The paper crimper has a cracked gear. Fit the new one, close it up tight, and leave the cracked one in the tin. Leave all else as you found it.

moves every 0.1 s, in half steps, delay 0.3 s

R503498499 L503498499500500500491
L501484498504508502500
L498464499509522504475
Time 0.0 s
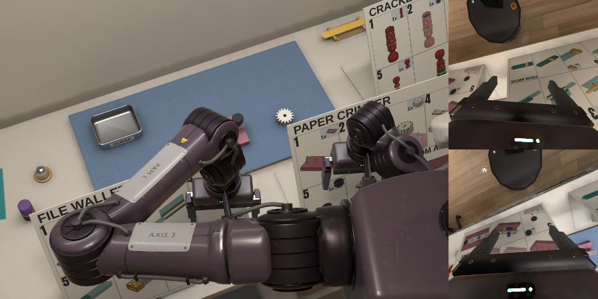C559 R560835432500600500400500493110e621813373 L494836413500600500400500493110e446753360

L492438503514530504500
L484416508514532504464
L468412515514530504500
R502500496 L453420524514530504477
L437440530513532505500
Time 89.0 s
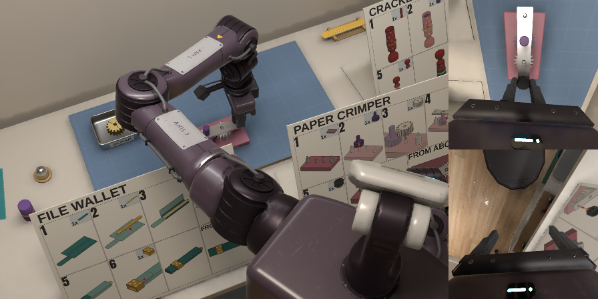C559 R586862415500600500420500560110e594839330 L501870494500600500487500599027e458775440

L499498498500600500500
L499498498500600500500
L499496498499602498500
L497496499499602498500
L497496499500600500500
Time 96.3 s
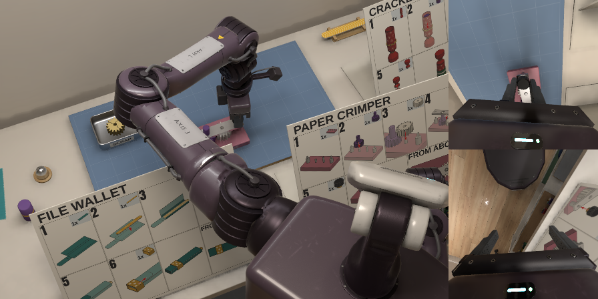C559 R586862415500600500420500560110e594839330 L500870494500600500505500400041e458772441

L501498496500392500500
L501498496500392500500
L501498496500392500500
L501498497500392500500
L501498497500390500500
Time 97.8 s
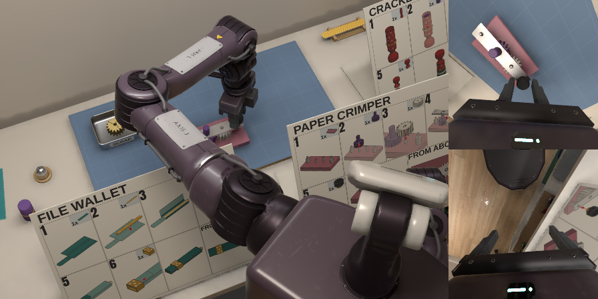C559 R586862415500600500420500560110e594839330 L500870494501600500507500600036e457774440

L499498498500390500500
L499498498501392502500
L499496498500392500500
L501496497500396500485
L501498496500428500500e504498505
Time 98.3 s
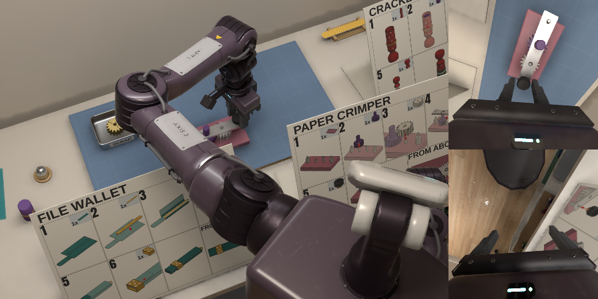C559 R586862415500600500420500560110e594839330 L500870494500600500424500564036e457776440

L501500497500470500500
L499498498500530500500
L501498497500584500500
L501498497500606500500
L501498497500608500500
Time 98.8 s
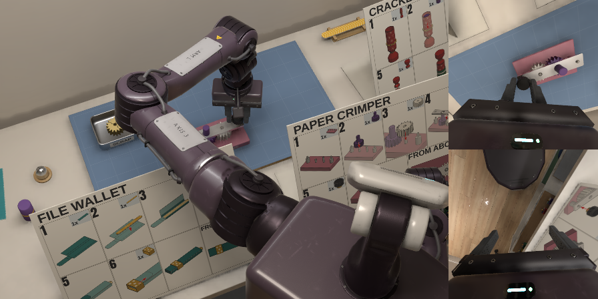C559 R586862415500600500420500560110e594840330 L500870494500600500400500510027e457776440

L501498497500608500500
L501498496502610499500
L501498496502610499500
L501498496500608500500
L501498497499608498500
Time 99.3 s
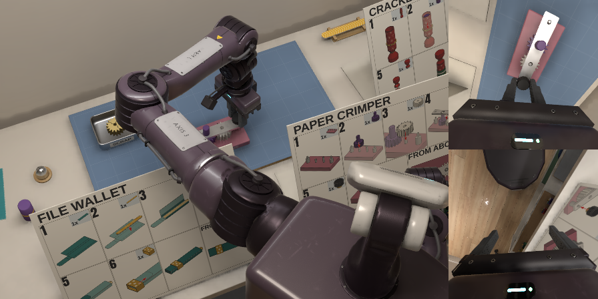C559 R586862415500600500420500560110e594840330 L500870494500600500464500593027e458775440

L501498497499608498500
L501496496499608498500e503492503
L501496496499608498500
L501496496499610498500
L499496496499610498500
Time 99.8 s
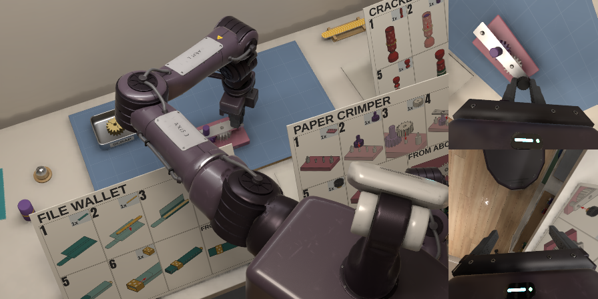C559 R586862415500600500420500560110e594839330 L500870494500600500554500584027e458774441

L499496496499608498500
L499496496500608500500
L499496496500610500500
L499496496499608498500
L499496496499608498500
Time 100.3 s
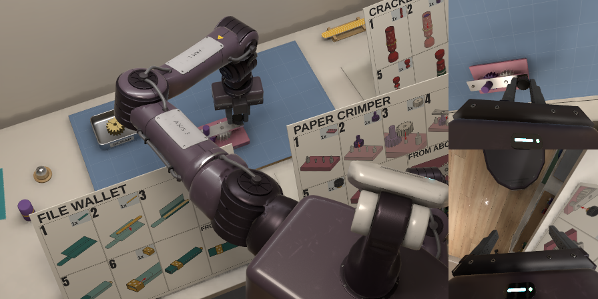C559 R586862415500600500420500560110e594839330 L500870494500600500600500496027e458774441

L499496496500608500500
L499496498499608498500
L499496498499602498514
L499496498500572500509e506494506
L499496498500538500500
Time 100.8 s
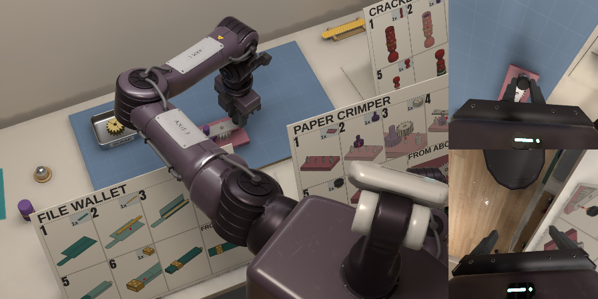C559 R586862415500600500420500560110e594839330 L500870494500600500537500407027e458773441

L501498497499516498500
hold
L501498497
hold
hold
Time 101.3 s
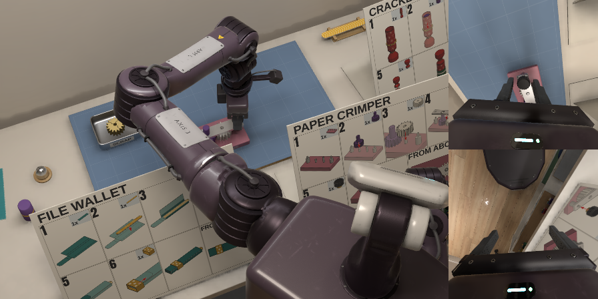C559 R586862415500600500420500560110e594839330 L500870495500600500501500400036e458772441

hold
L501498496500454500500
L501498496500408500500
L499498496500394500500
L499498496500392500500
L501498496500390500500
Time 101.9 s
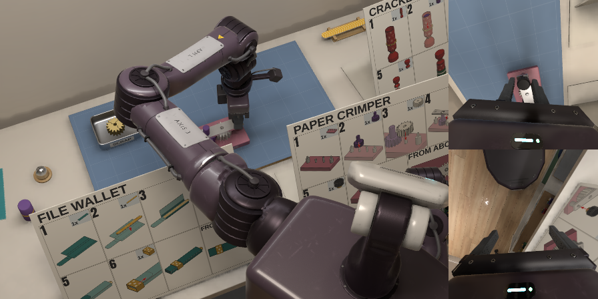C559 R586862415500600500420500560110e594839330 L500870494500600500535499406036e458773441

L501498497500390500500
L499498498500392500500
L501498497500392500500
L501498497498392501500
L501496497498392501500
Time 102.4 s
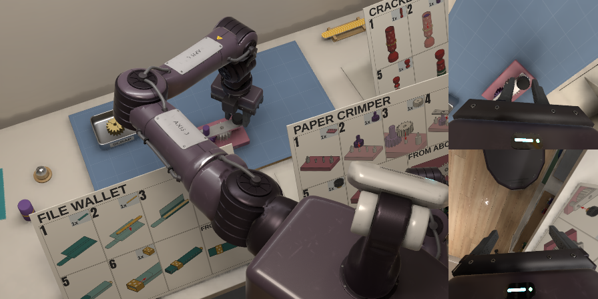C559 R586862415500600500420500560110e594839330 L500870494501600500599499483036e457774440

L501498497501392502500
L501498497501390502500e506498504
L501498496500390500500
L501496497500392500500
L501498496500392500500
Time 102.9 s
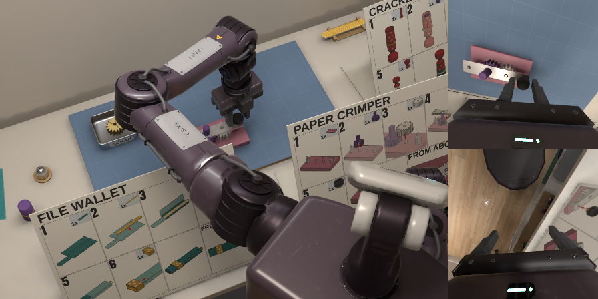C559 R586862415500600500420500560110e594839330 L500870494500600500572500570036e458774440

L501498497500390500500
L499498498500392500500
L499498498500392500500
L499498498500390500500
L502498499500392500500
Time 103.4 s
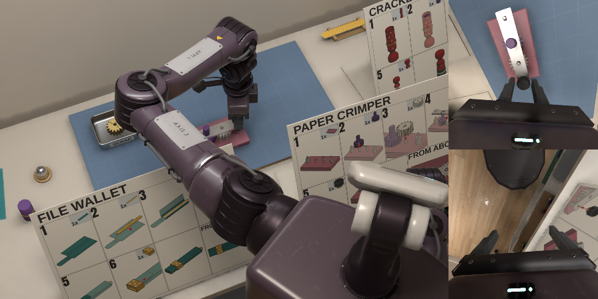C559 R586862415500600500420500560110e594839330 L501870494500600500476500597036e457775440

L502498499500392500500
L499498498500396500485
L501498496500428500500
L500498494500470500500
L501496496500532500500
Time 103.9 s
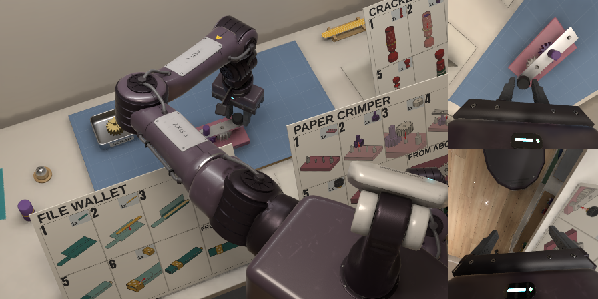C559 R586862415500600500420500560110e594839330 L501870495500600500404500528036e458776440

L499496498500584500500e504494505
L501498497499604498500e506492506
L501496497500608500500
L501496497500610500500
L501496497499610498500
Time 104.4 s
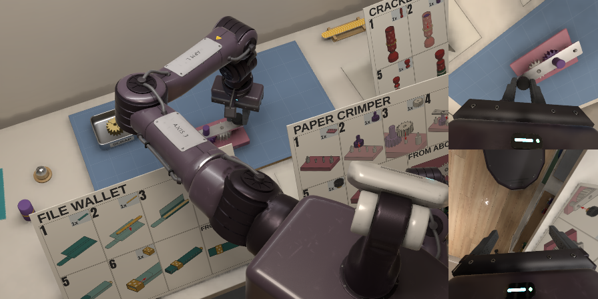C559 R586862415500600500420500560110e594839330 L500870494500600500416500554027e457775440

L501496497500608500500
L501496497500608500500
L501496497500608500500
L501496496500610500500
L501496496500610500500
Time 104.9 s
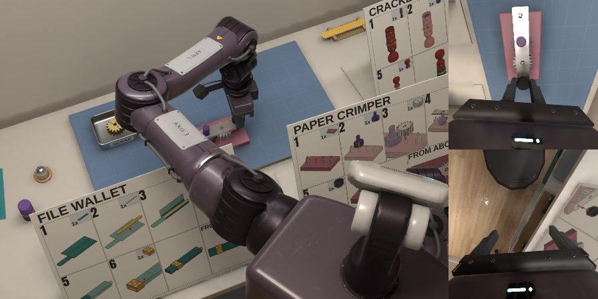C559 R586862415500600500420500560110e594839330 L500870494500600500494500600027e458775440

L501496496500608500500
L499496496500608500500
L499496496500610500500
L499496496500608500500
L501496496500608500500
